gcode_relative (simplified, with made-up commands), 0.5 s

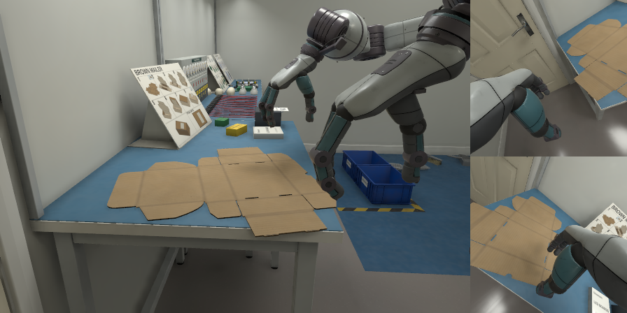R 777 -58 144, -11 -3 -99, 99 11 -11, 86, tips 22 5 153, 30 111 155, 6 112 154. L 714 419 169, -12 -2 -99, -99 -12 12, 87, tips 22 -5 153, 30 -113 155, 6 -112 154. Base. Camera 870 829 332, 6 -94 -32, -100 -7 0

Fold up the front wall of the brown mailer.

T1 G91 G1 X98.5 Y-46.6 Z-27.5 A-0.4 B3.4 C3.6 S61.4
T1 M100 (thumb) 0.0 10.6 0.0
T1 M100 (index) -0.1 -11.4 0.2
T1 M100 (middle) 0.1 -8.7 0.0
T2 G91 G1 X77.2 Y-78.7 Z-41.8 A-0.3 B3.2 C4.0 S63.0
T2 M100 (thumb) 0.0 -10.6 0.0
T2 M100 (index) -0.1 11.3 -0.1
T2 M100 (middle) 0.1 8.7 0.0
